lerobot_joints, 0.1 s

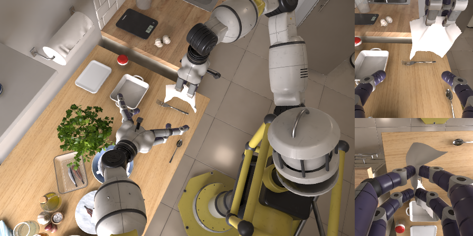R joints 138 48 -108 114 126 -95 -22, 515 -308 248, -1 0 -100, 9 100 0, 0, tips 29 -8 235, 29 17 236, -29 14 236, -29 -11 235. L joints 137 21 -136 105 -147 -36 -11, 613 -116 234, -8 -88 -46, -100 9 1, 202, tips 29 159 208, 29 -164 206, -29 -80 235, -29 80 235. Torso joints 523. Camera 462 322 1295, 4 -40 -91, -93 -35 11
{"right_j1.pos": 137.8, "right_j2.pos": 47.8, "right_j3.pos": -107.7, "right_j4.pos": 114.3, "right_j5.pos": 125.9, "right_j6.pos": -95.2, "right_j7.pos": -21.6, "right_grip.pos": 0, "right_thumb_x.pos": 28.9, "right_thumb_y.pos": -7.5, "right_thumb_z.pos": 235.3, "right_index_x.pos": 29.5, "right_index_y.pos": 16.6, "right_index_z.pos": 236.3, "right_middle_x.pos": -29.5, "right_middle_y.pos": 13.5, "right_middle_z.pos": 236.4, "right_ring_x.pos": -29.5, "right_ring_y.pos": -11.0, "right_ring_z.pos": 234.7, "left_j1.pos": 136.9, "left_j2.pos": 20.6, "left_j3.pos": -136.3, "left_j4.pos": 104.7, "left_j5.pos": -146.8, "left_j6.pos": -35.8, "left_j7.pos": -11.3, "left_grip.pos": 100, "left_thumb_x.pos": 29.5, "left_thumb_y.pos": 158.7, "left_thumb_z.pos": 208.0, "left_index_x.pos": 29.5, "left_index_y.pos": -164.2, "left_index_z.pos": 206.0, "left_middle_x.pos": -29.5, "left_middle_y.pos": -80.2, "left_middle_z.pos": 234.9, "left_ring_x.pos": -29.5, "left_ring_y.pos": 80.4, "left_ring_z.pos": 234.6, "t1.pos": 522.6}

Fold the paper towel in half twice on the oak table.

{"right_j1.pos": 137.8, "right_j2.pos": 47.8, "right_j3.pos": -107.7, "right_j4.pos": 114.3, "right_j5.pos": 125.9, "right_j6.pos": -95.2, "right_j7.pos": -21.6, "right_grip.pos": 0, "right_thumb_x.pos": 29.5, "right_thumb_y.pos": 9.0, "right_thumb_z.pos": 228.0, "right_index_x.pos": 29.5, "right_index_y.pos": -9.2, "right_index_z.pos": 224.7, "right_middle_x.pos": -29.5, "right_middle_y.pos": -11.3, "right_middle_z.pos": 224.9, "right_ring_x.pos": -29.5, "right_ring_y.pos": 11.3, "right_ring_z.pos": 225.0, "left_j1.pos": 136.9, "left_j2.pos": 20.6, "left_j3.pos": -136.3, "left_j4.pos": 104.7, "left_j5.pos": -146.8, "left_j6.pos": -35.8, "left_j7.pos": -11.4, "left_grip.pos": 100, "left_thumb_x.pos": 29.5, "left_thumb_y.pos": 158.8, "left_thumb_z.pos": 208.0, "left_index_x.pos": 29.5, "left_index_y.pos": -164.8, "left_index_z.pos": 205.8, "left_middle_x.pos": -29.5, "left_middle_y.pos": -80.2, "left_middle_z.pos": 234.9, "left_ring_x.pos": -29.5, "left_ring_y.pos": 80.9, "left_ring_z.pos": 234.8, "t1.pos": 522.6}
